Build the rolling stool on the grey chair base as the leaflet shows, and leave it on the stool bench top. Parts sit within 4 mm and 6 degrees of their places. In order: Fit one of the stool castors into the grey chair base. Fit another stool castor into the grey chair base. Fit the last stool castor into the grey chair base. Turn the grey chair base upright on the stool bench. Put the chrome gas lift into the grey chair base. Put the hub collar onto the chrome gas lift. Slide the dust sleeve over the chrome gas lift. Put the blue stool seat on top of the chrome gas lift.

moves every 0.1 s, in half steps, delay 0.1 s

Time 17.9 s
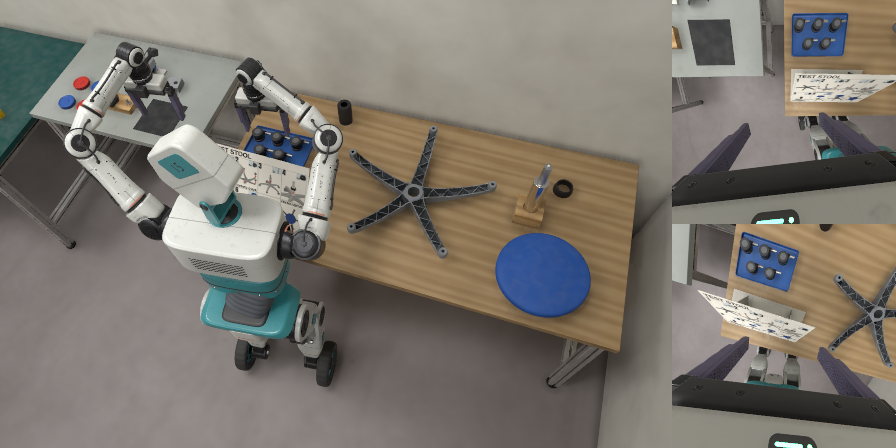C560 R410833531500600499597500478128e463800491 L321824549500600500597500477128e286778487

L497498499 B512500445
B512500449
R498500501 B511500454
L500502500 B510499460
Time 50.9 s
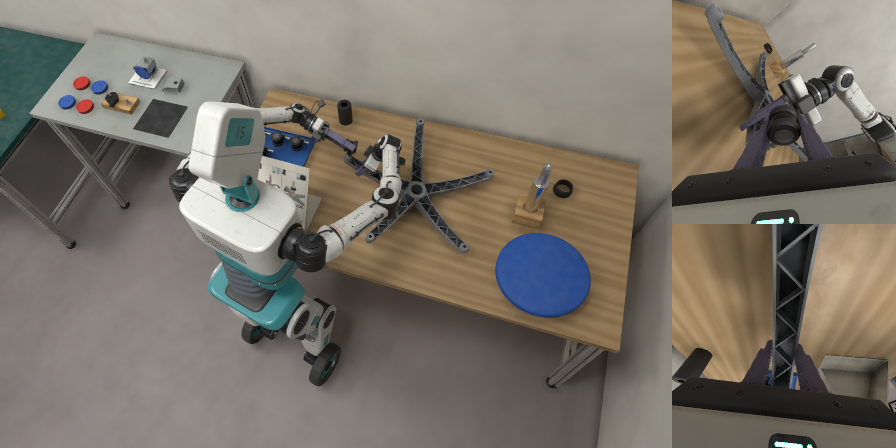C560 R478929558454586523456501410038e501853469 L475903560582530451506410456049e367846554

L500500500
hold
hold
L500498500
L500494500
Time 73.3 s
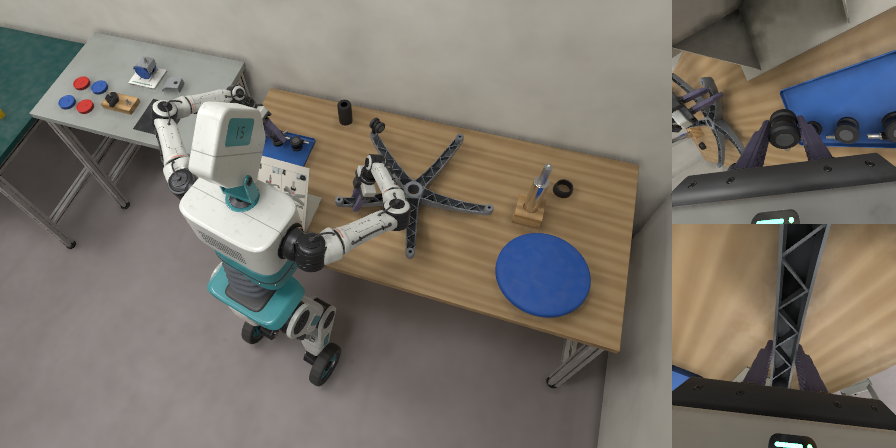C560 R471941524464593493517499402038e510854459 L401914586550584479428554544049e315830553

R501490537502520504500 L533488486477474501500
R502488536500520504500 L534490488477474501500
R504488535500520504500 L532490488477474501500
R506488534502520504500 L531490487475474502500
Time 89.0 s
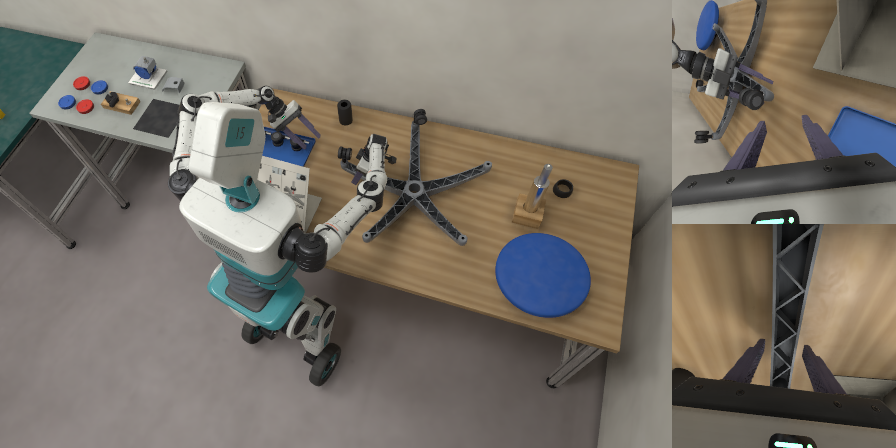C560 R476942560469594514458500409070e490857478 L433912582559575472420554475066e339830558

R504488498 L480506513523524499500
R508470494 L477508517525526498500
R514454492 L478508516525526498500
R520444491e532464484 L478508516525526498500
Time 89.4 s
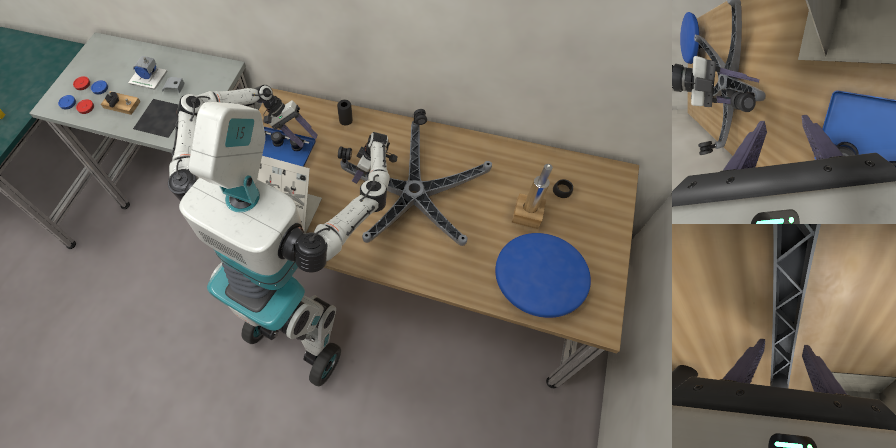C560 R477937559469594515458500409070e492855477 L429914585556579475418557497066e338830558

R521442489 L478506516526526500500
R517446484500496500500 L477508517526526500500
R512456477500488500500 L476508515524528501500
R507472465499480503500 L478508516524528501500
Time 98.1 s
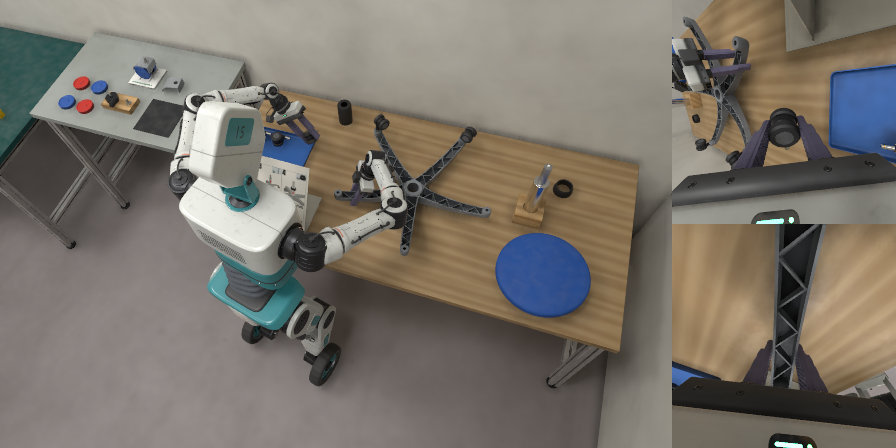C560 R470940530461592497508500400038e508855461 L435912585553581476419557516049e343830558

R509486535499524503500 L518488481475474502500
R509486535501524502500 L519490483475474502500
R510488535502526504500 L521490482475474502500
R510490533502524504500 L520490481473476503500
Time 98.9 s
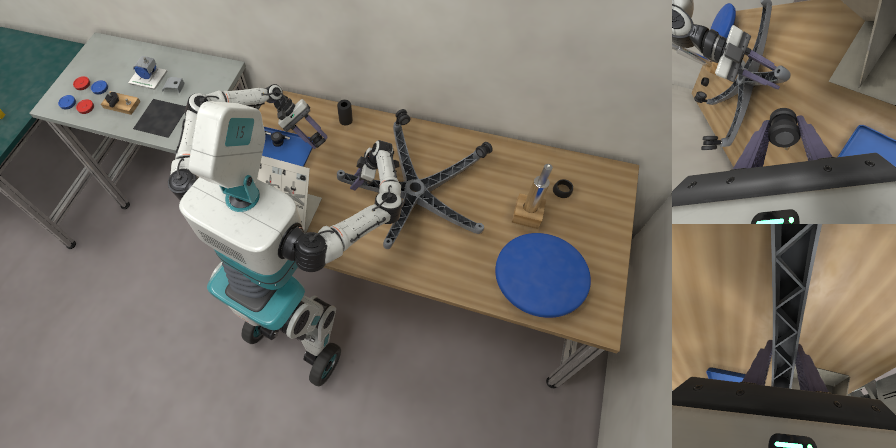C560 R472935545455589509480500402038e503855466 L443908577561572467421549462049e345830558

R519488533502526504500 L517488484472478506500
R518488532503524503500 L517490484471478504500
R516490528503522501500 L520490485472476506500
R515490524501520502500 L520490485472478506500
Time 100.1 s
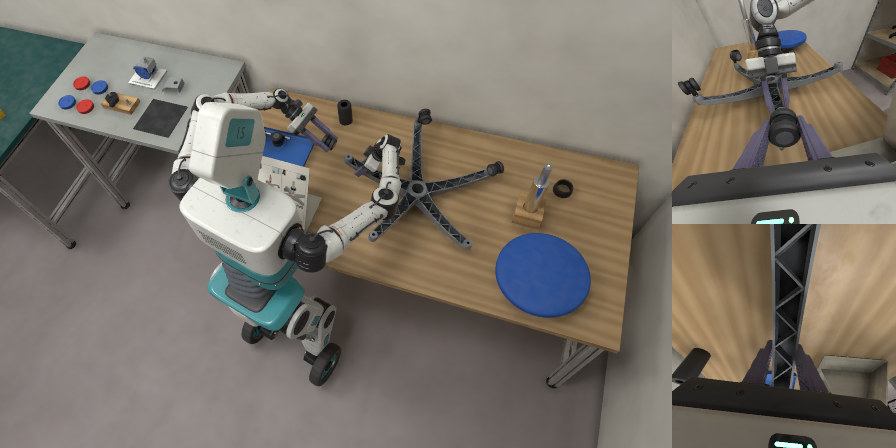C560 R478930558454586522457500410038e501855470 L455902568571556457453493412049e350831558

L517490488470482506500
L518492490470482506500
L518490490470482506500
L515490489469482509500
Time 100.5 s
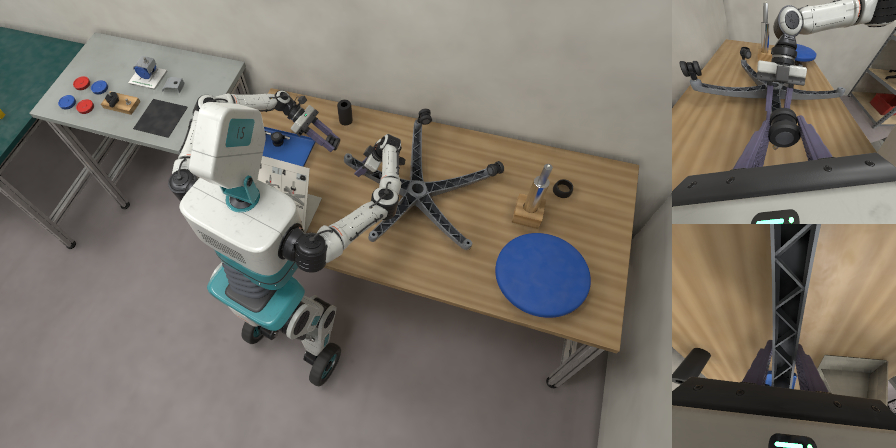C560 R478930558454586522457500410038e501855469 L459900566574550456467470411049e352832558

L515490489469484509500
L515490489468484507500
L516492491468484507500
L517492493469484509500
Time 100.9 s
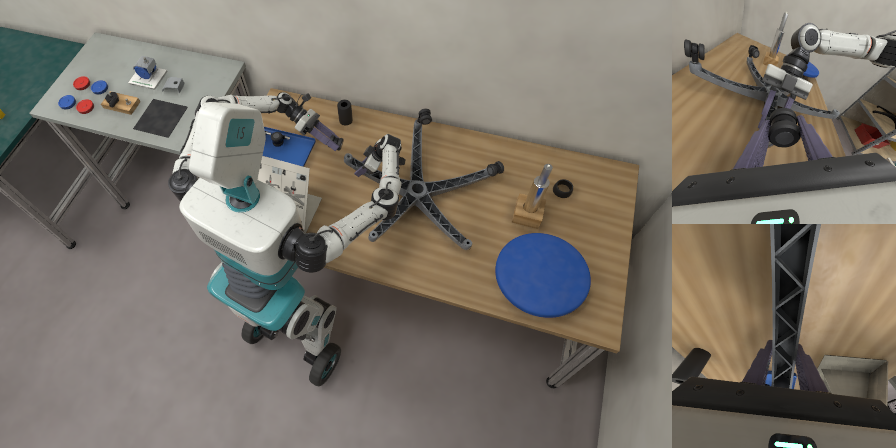C560 R478930558454586522457500410038e501855469 L462898563577544454481447417049e353833558

L517490493469484509500
L516490491469484509500
L516492491468486507500
L515492494472488506500
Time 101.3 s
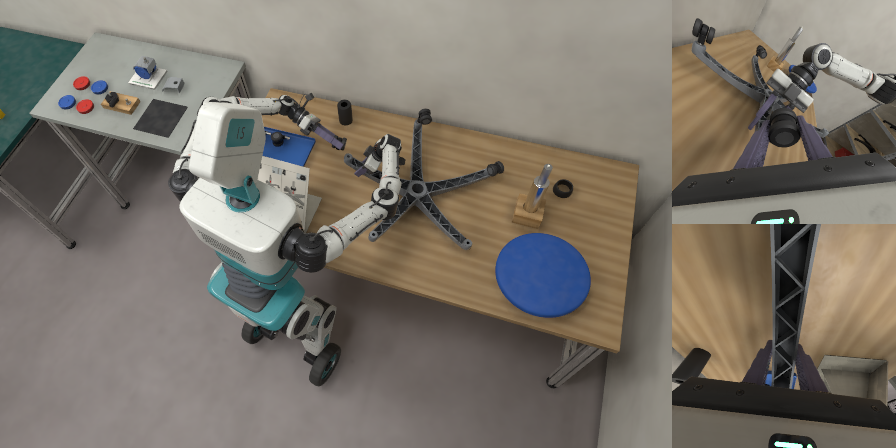C560 R478930558454586522457500410038e501855469 L465896562580539454495428431049e355834558

L509494496480490504500
L503496497491494504500
L499498498496498502500
hold
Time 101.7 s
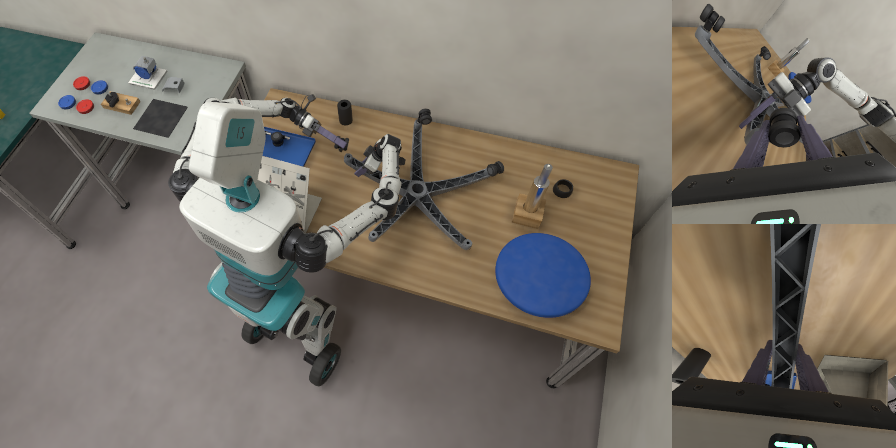C560 R478930558454586522457500410038e501855469 L468896560582535454503418443049e355835558

hold
hold
L502500499
L506500498498500501500
L511502495496500502500
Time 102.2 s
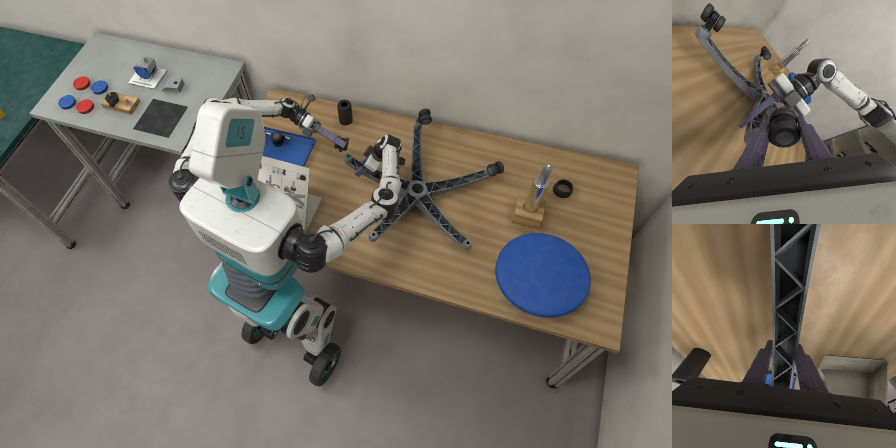C560 R478930558454586522457500410038e501855469 L468895560582534454503418444049e356836558

L517504493494500502500
L522506491494500502500e528502494
L525510492494498502500
L523510492
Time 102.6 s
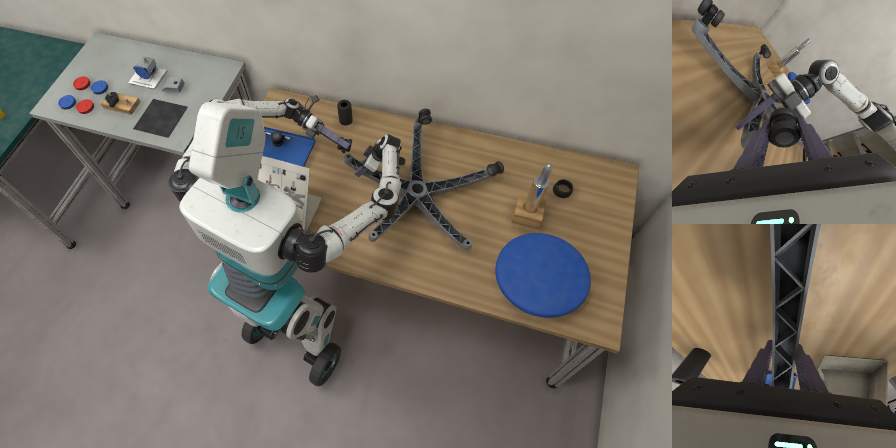C560 R478930558454586522457500410038e501855469 L471896559581534452504415447049e360837557

L517512495498500501500
L510506498498500501500
L504504498
hold
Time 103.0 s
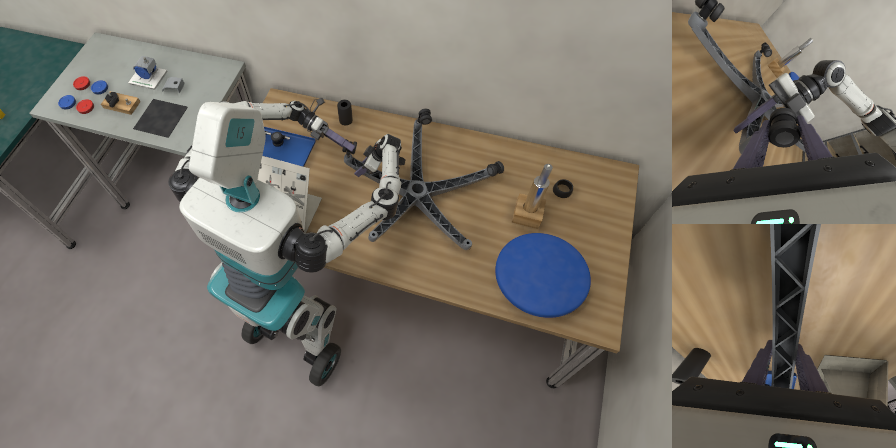C560 R478930558454586522457500410038e501855470 L475899558581534452505414449049e364839556

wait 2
L500500500
L500502500
L497506499
L497508499
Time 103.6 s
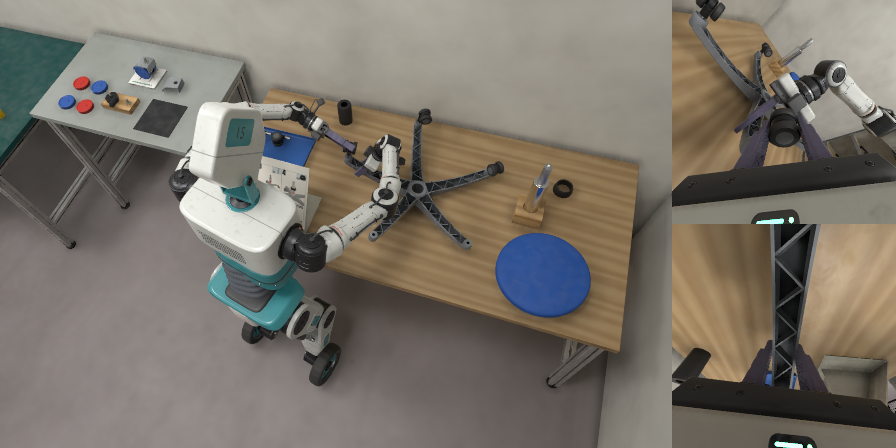C560 R478930558454586522457500410038e501855470 L475899558581534452505414449049e365839556

L498506501
L498506501
L499504503502500499500
L498504505506502499500
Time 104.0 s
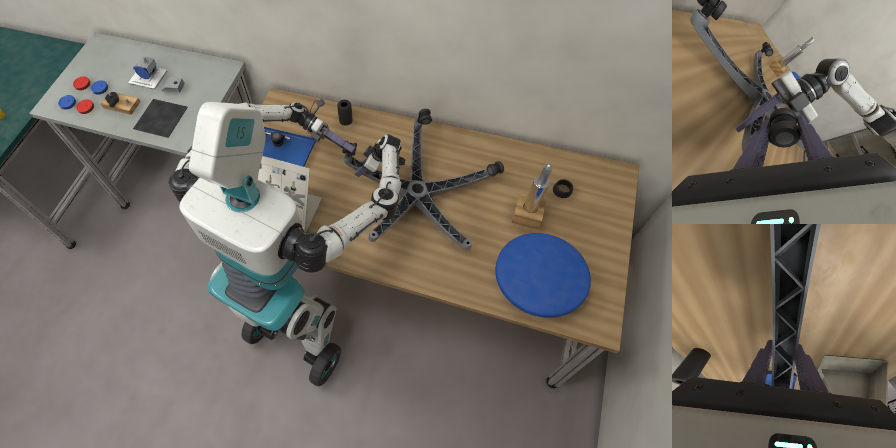C560 R478930558454586522457500410038e501855469 L475901558581534452505414449049e365840556

L499502509508502499500
L499502509508502499500
L499502509508502499500
L499504509511502500500
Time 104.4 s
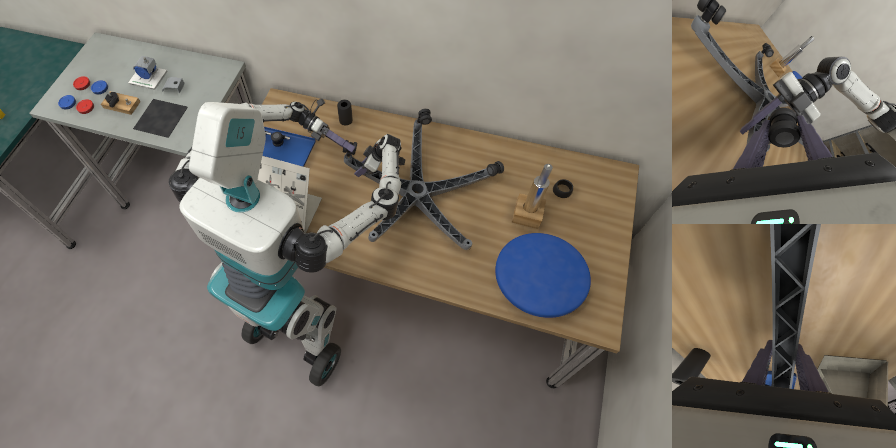C560 R478930558454586522457500410038e501855470 L475902560581535452503417444049e365841555

L499506509513502499500
L499506509512502497500
L499504507512502497500
L499504507513502499500
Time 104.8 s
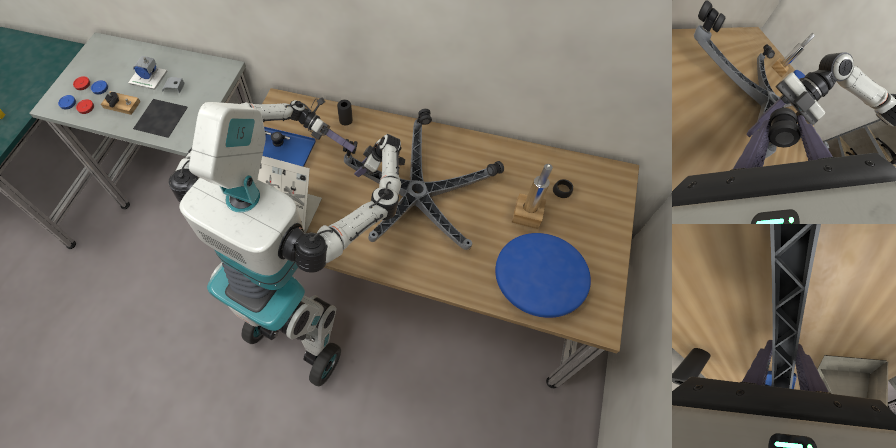C560 R478930558454586522457500410038e501855470 L475903562581537454500422437049e366841555

L498506505514502498500
L497508503516502497500
L497506503516504497500
L499504503516504497500
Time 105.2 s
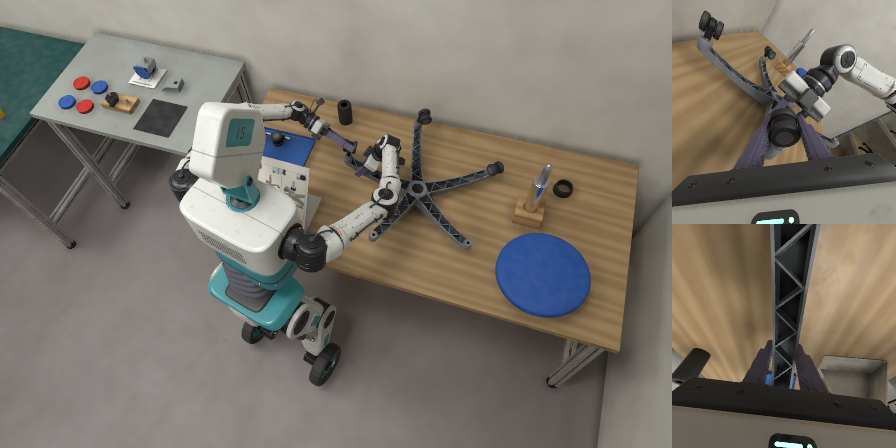C560 R478930558454586522457500410038e501855470 L475904563581541458497430428049e365840555

L498504501513502499500
L498502501508500499500
hold
hold
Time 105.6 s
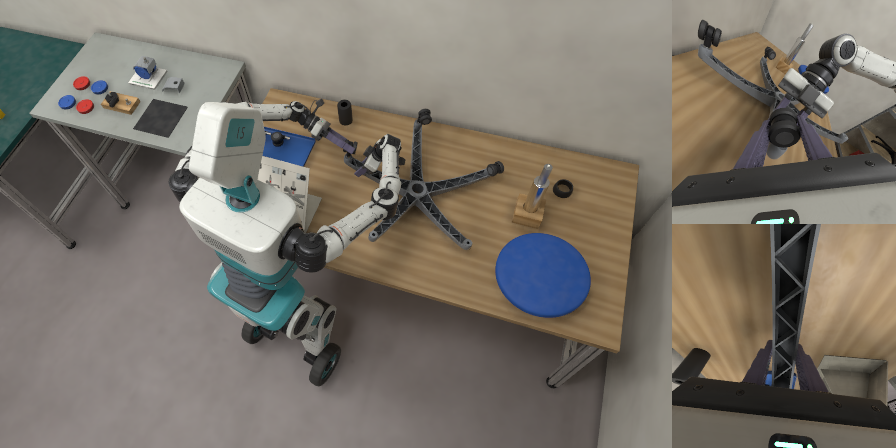C560 R478930558454586522457500410038e501855470 L475905563581543460495436423049e364840556

hold
L497502499
L497504499
L497508499
L497510499
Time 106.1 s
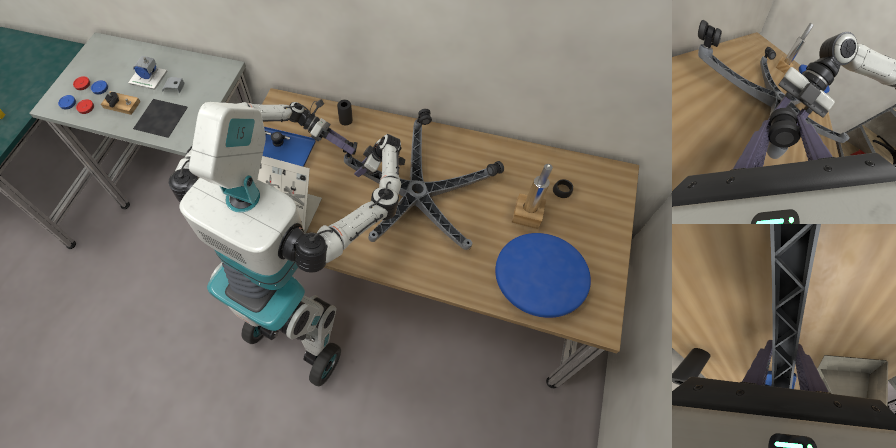C560 R478930557454586522457500410038e501855470 L475906563581543460496436423049e364840556

L496510500
L496512500
L496514500
L497516499
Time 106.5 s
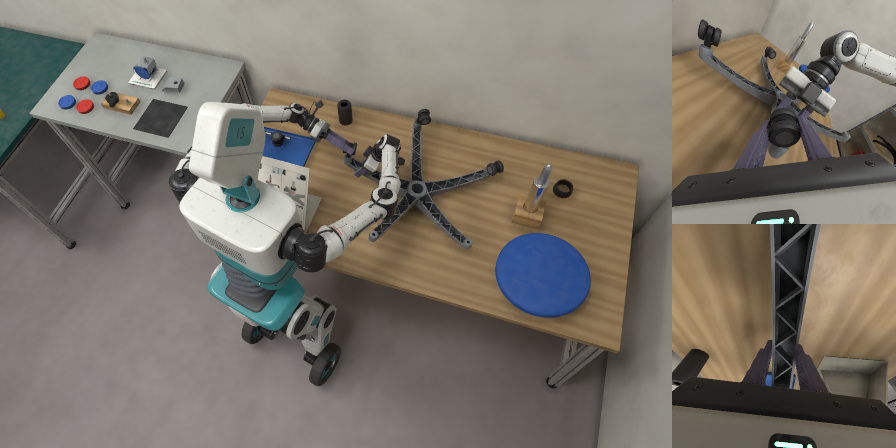C560 R478931557454586522457500410039e500855470 L475907564581542460495436423049e364841556

L497518497
L496518500
L496518500
L496518500
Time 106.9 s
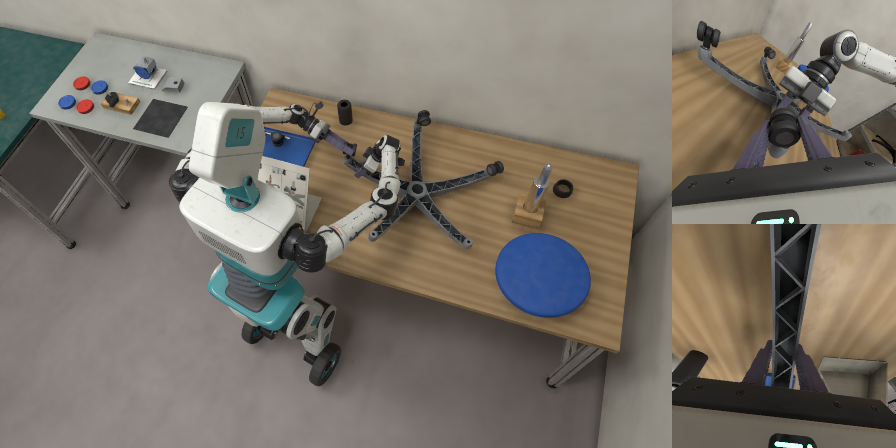C560 R478931557455587521457500410039e500855470 L475908564582541459494436423049e364843555

hold
R506486504
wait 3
L497512497
L498508496
L499502498
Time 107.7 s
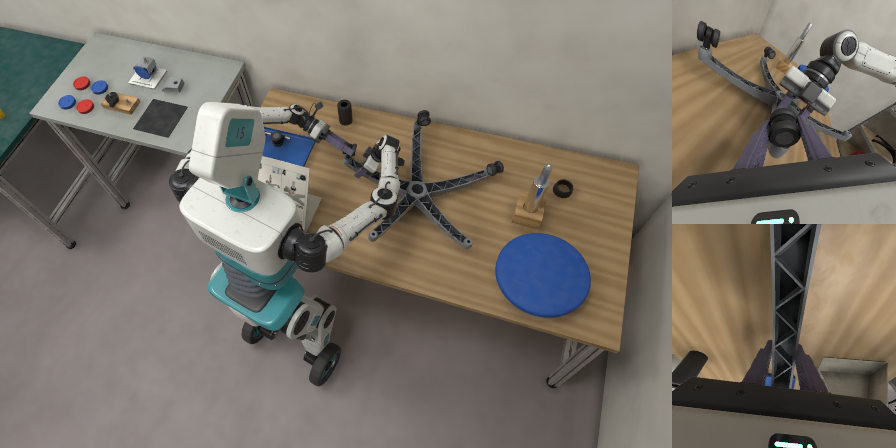C560 R478932557455587521457500410039e500855470 L474909564582541459494436423049e364843555

L500498500502500504500
L500494500
L500492500
L498490501
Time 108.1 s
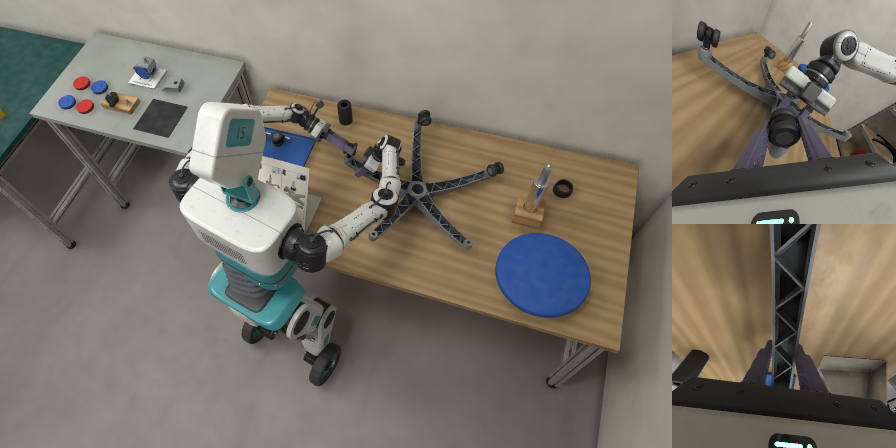C560 R478930557454586522456499410039e501855470 L475907563581542459494436423049e365842555

L498492501
L498494501
L498494501
hold
hold
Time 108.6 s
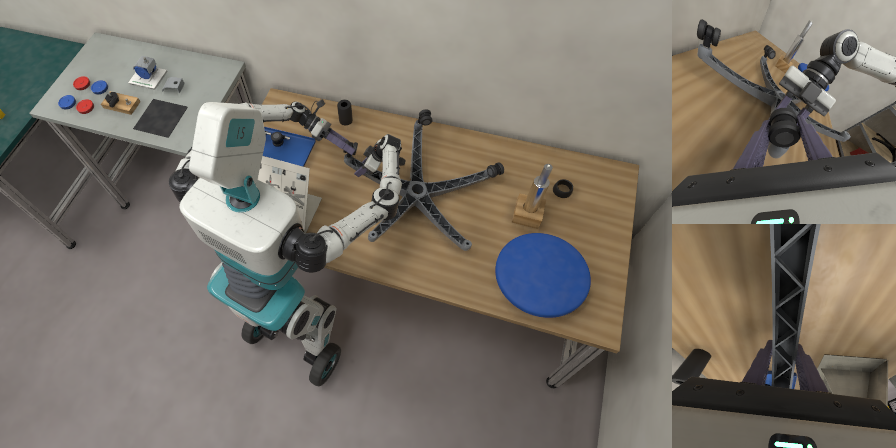C560 R478930557454586523456500410039e501855469 L475906563580543459495437423049e365841555

R503502501499504498500 L496496502500498500517
L496498502
L496502502
L496504502
L498504501
L499504498
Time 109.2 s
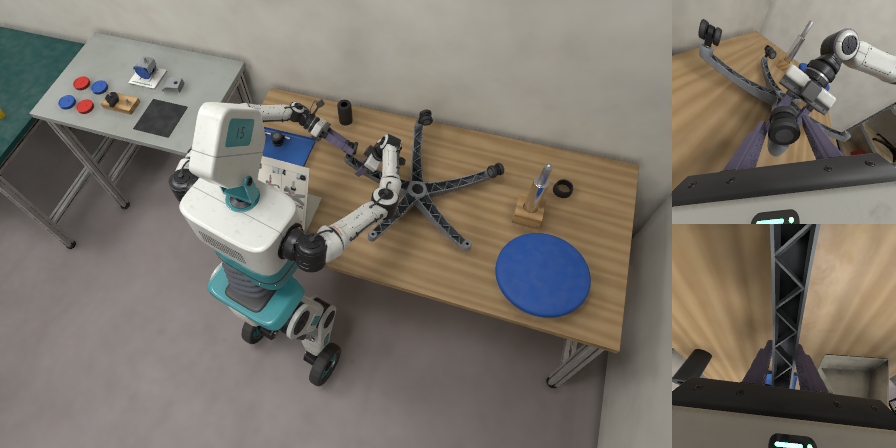C560 R478930558454586522455500410039e501855470 L475907564581543459495437423066e364841556

hold
R502500499
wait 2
L496498502
L488496503
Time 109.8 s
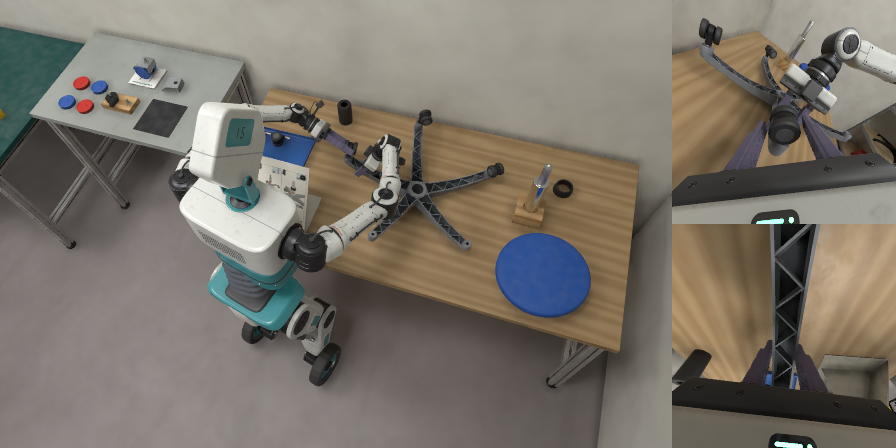C560 R478930558454586522456500410039e501855470 L475907564581543460495436423066e364841556

L475494507
L463490509
L455488511
L452486510
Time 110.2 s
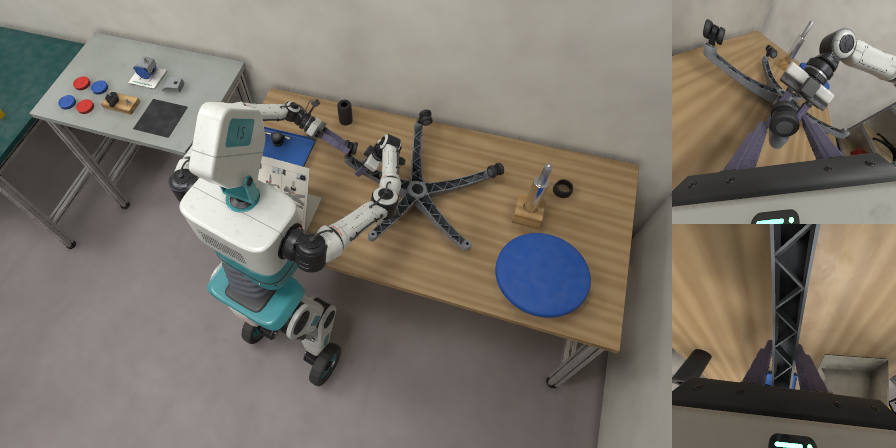C560 R478930558454586522456500410039e501855470 L470906565581543460495437423066e359839557

L454490509506504498500
L459494511514508496500
R502502499 L468498512522512495500
R502506499498504496500 L477502512525514493500
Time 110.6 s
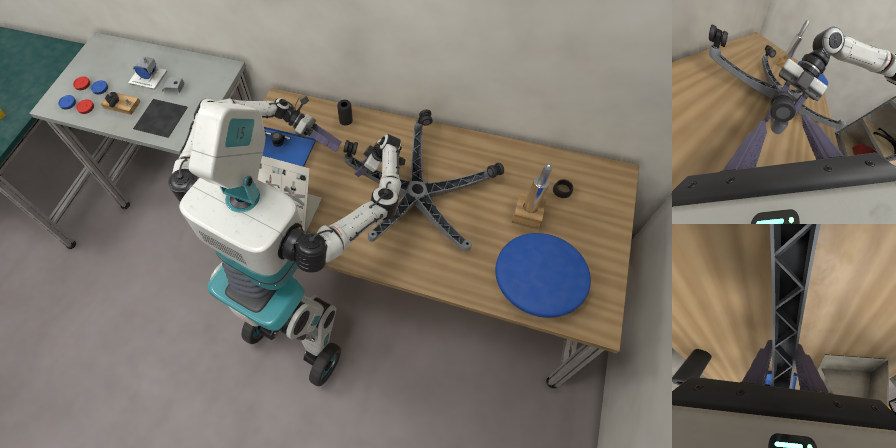C560 R478930558454586522456500410039e501855470 L459904568580544460491443419066e349836558

R500514500498504494500 L481502512529514492500e494490502
R499520503496504491500 L480504513532516493500
R496526502495504489500 L478502516532516493500
R496528502495504489500 L478504516530516494500
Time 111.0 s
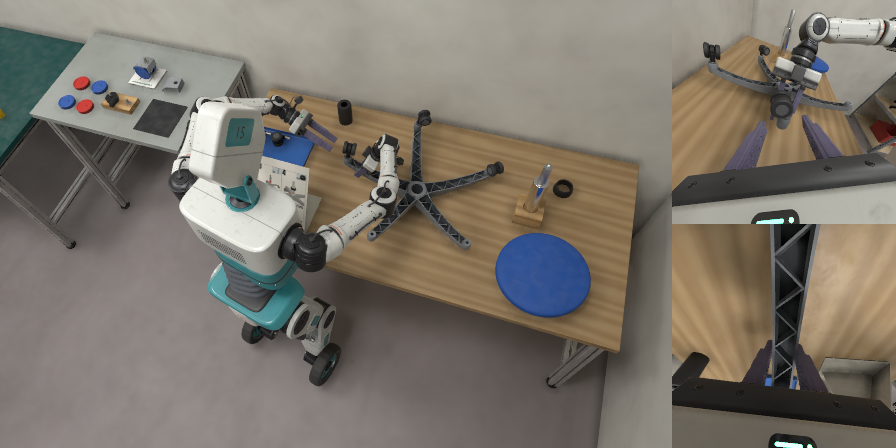C560 R478932558457588521456500410039e499855471 L455904571579548461480461410066e348834558

R496530502495502489500 L478502514530518494500
R496530500493502490500 L478502514530518494500
R497528499493502490500 L478504514530516494500
R500522500494504492500 L478506514530518494500
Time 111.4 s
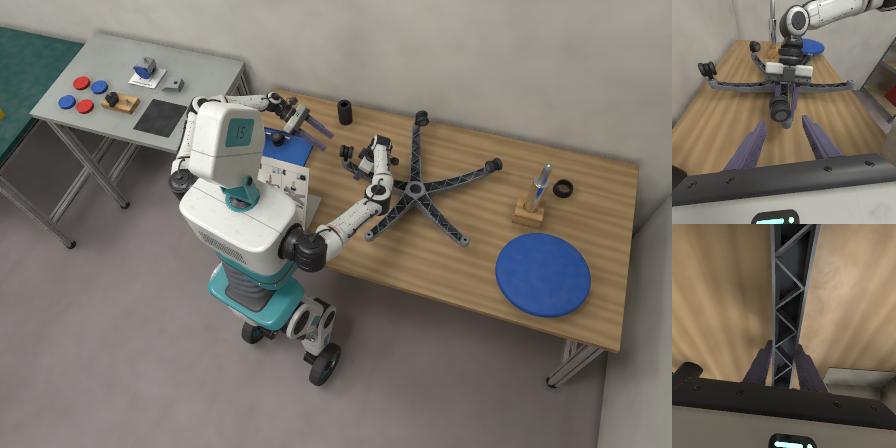C560 R476939559465592518455500410038e495856474 L450905574576553463466483407066e345833559

R502514499 L480506515531518496500
R501508497497502499500 L480506515529518496500
L489502509516512497500
hold
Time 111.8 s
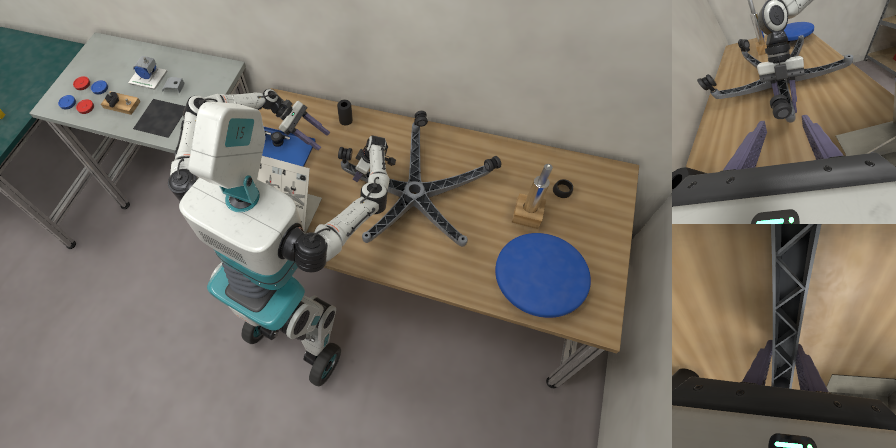C560 R476942559470594517455501411038e493857476 L445906577574558465453506412066e342833559

R500502496 L500502500500500500500
hold
R500502496497502503532 L498500501502500499500
L490502507513508499500
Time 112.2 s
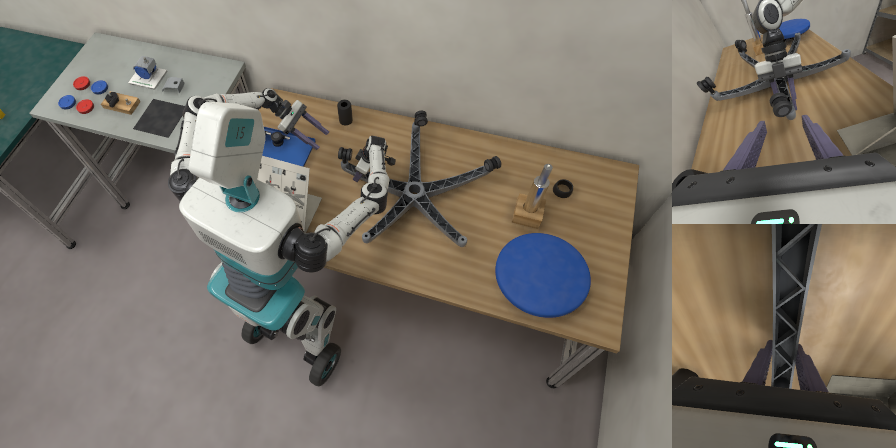C560 R476942559470594517455502411038e493857476 L445906578573558465452509413066e342833559

L481504512524516496500
L476506515528518494500
L473506514529520496500
L474504515529520496500
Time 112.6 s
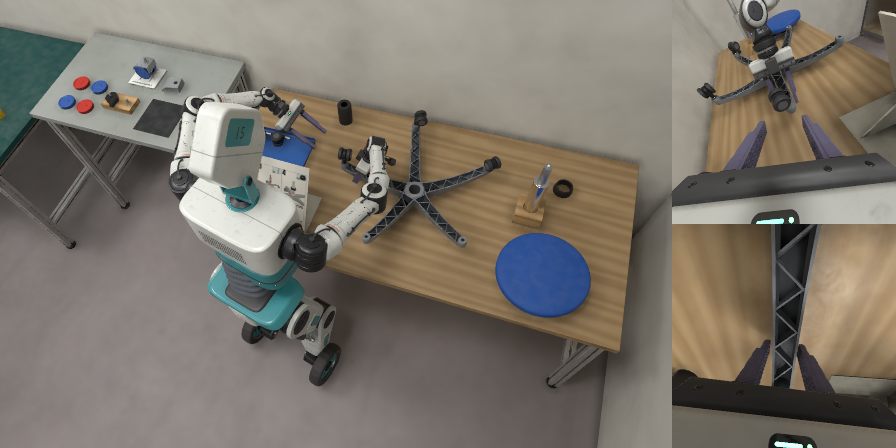C560 R476942559469594516455501411070e493857476 L440907581571562468443525422066e339832558

L475506517529522496500
R500498500 L473506518529522496500
R502494499 L475506517527520497500
R507482497 L475506517527522497500
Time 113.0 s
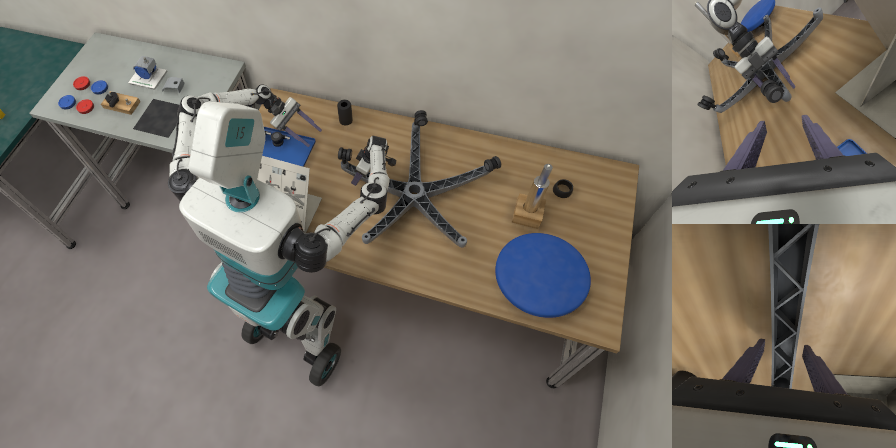C560 R476942559469594516454500411070e493857476 L435908584568566470433541438066e337832558

R510472493 L475506517529522496500
R512462493e524472490 L474506515527522497500
R515456494 L474506515528522499500
R515450494 L473506518526522500500
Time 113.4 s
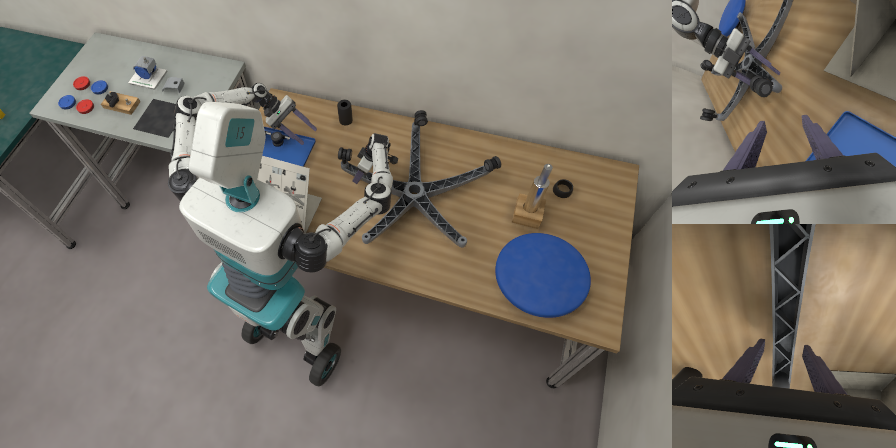C560 R478936557469594516454500411070e497853474 L430909587565571473426554460066e334832558

R513452490 L473506518525524498500
R511458485500494500500 L473506518525524498500
R509466476500488500500 L471508519526524500500
R504480470500484500500 L471508519526524500500
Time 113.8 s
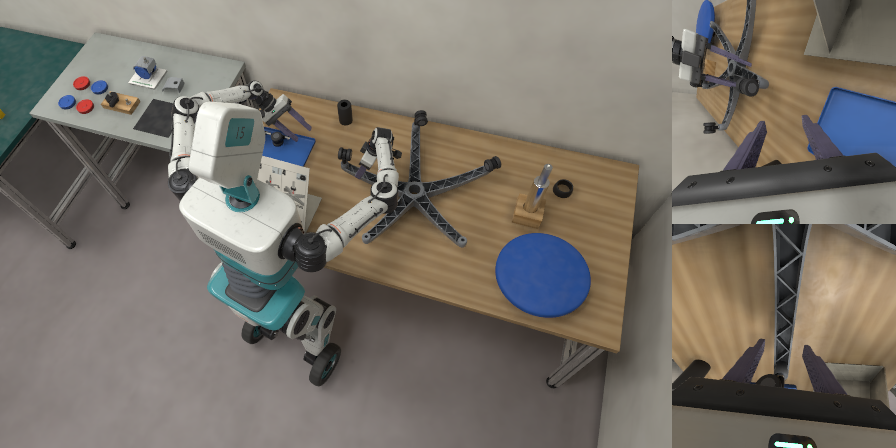C560 R481925555469594515457500410070e503847470 L423911592561576477421561489066e331832557

R500488465498478501500 L472508516526524500500
R499494461498474501500 L471510514527526502500
R498496460500474500500 L472510516527526502500
R495498459500474500500 L470508517524526501500
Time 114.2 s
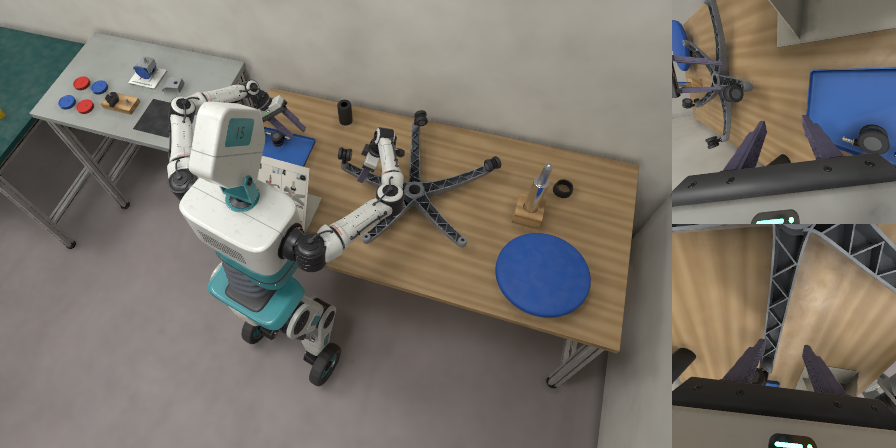C560 R482923548467594510470500404070e506846467 L417912595558579481421560514066e329832557

R495498459498472501500 L470508517522526501500
R497496458498472501500e513492486 L471508519523524503500
R497496458500474500500 L468508518523526503500e493496499
R499496457500474500500 L467508519523526503500
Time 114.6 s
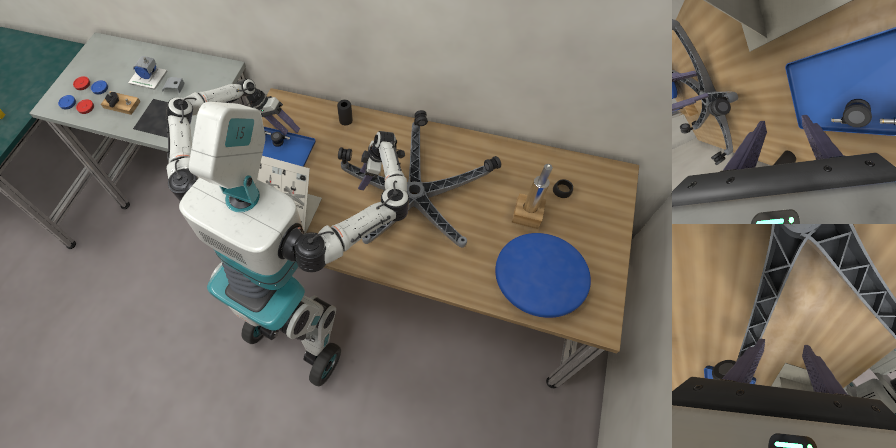C560 R481922538466594503491500400070e509845462 L411914598553583485426555540066e327832557

R499496457498472501500 L467508519523526503500
R500496459498472501500 L466510517523528503500
R502496458498474501500 L468508516521528504500
R508498457500474500500 L468508516521526504500
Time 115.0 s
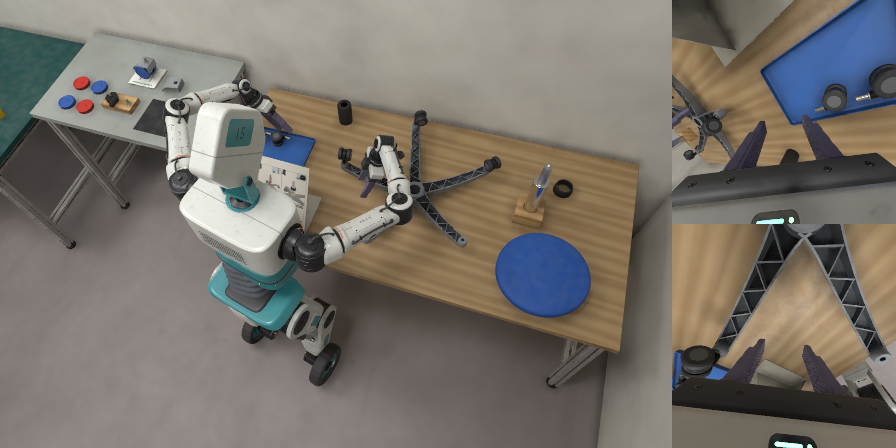C560 R481921528466594495514500401070e513844457 L403916603548587490438542566066e323832556

R512502458500474500500 L468510518521528504500
R516504456498474501500 L468510518520528507500
R522504454498472501500 L467508519520528507500
R524506455500472500500 L466506517520528507500
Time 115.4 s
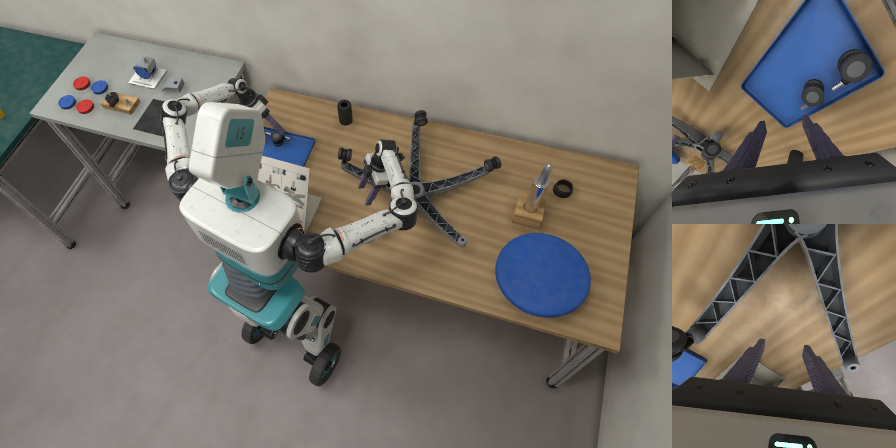C560 R483921519467594489532500405070e515844453 L396918606544590494451530582066e322832555

R523506457500474500500 L466508517520528507500
R523506457497474499500 L468508516518530507500
R523508457497474499500e509492481 L466510517518528507500e493496499
R525508457500474500500 L467510519518528507500
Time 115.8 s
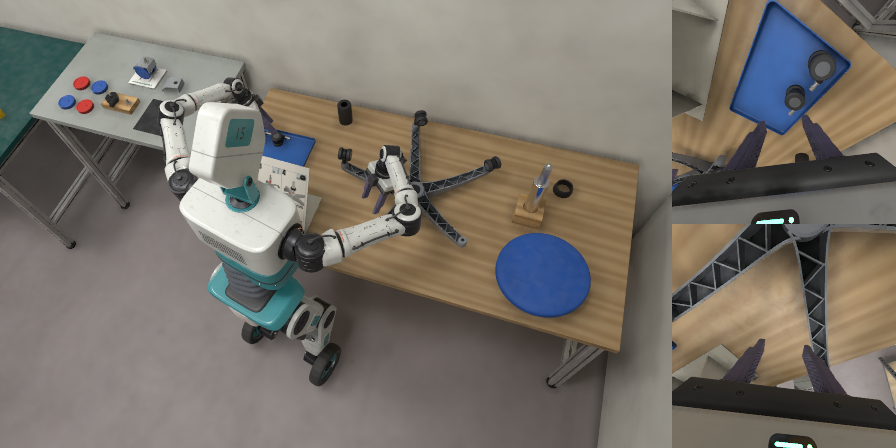C560 R488922509470594483551500414070e518844448 L389920609539592498470514594066e320832555

R525504457500472500500 L470512517516528506500
R523504457498474501500 L483524512511520506500
R521506458498474501500 L499538507508510503500
R520504465500478500500 L513544505
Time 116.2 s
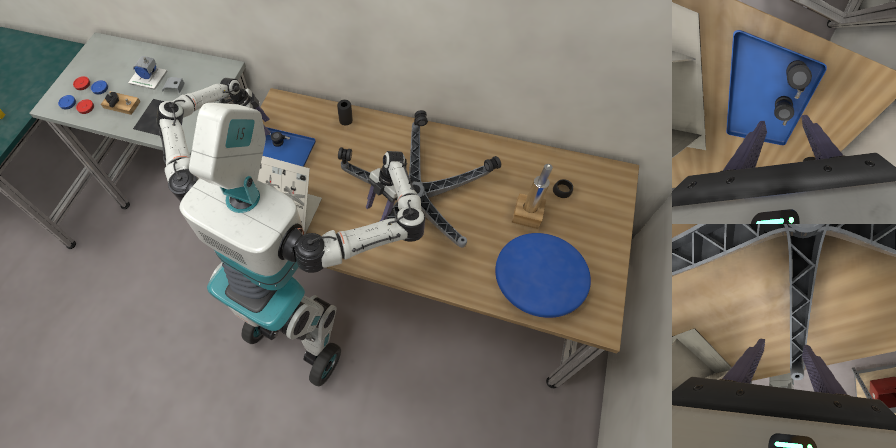C560 R494924499474594477567500426070e520843443 L382924613534594502488502599066e319833554

R517504473500484500500 L516544502
R511502485499490498500 L513532501500500500500
R506502493 L505518502
R502500499500498500500
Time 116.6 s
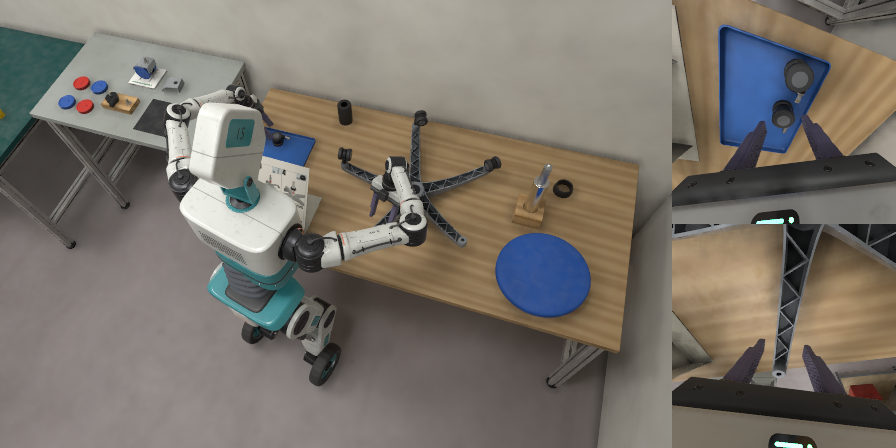C560 R497925493478594474576500435070e521843439 L385933613534594503490500599066e323838556

L500502500
hold
R500500500
hold
R499502498 L500502500
R497506497 L502506499
